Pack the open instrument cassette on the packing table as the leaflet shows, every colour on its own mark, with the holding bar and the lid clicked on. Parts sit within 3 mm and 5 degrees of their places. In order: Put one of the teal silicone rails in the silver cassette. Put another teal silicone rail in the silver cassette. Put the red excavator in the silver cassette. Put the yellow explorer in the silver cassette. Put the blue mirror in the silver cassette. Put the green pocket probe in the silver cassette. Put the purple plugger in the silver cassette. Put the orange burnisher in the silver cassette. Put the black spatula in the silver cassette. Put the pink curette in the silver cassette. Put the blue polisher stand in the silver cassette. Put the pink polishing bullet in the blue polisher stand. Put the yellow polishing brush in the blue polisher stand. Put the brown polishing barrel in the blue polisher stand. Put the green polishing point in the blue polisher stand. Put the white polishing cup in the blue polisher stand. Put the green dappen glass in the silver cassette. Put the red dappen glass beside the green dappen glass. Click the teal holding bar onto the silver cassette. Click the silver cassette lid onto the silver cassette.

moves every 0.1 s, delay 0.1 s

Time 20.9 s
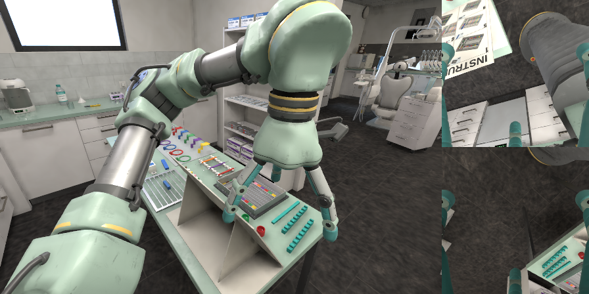C526 R600574268499600500429500570142t500418647i571541647m429541647e629536208 L527557311499600500571500430142t500582647i571459647m429459647e471521347 E543526

B518441461
B516450466
B512460473
B509472481
B505485490
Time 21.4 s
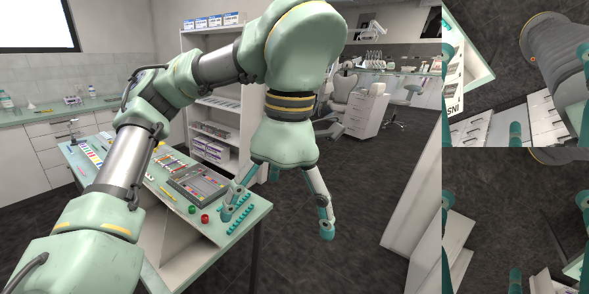C526 R597575271499600500428499569142t500418647i571541647m429541647e626537213 L524558313499600500572501431142t500582647i571459647m429459647e466523349 E543526

B503496497
B503501501
B508501501
B512501500
B517500499
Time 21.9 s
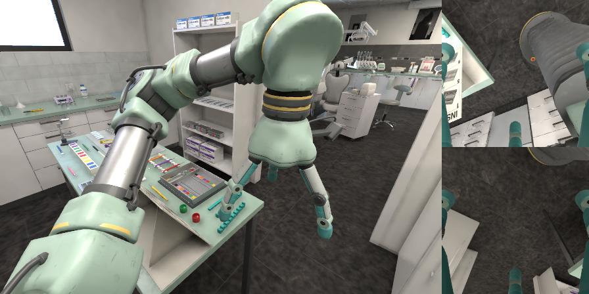C526 R592570277500600500427500568142t500418647i571541647m429541647e625532218 L518553317500600500573499432142t500582647i571459647m429459647e464518353 E543526

B520500500
B525499500
B528500500
B532500499
B535501500
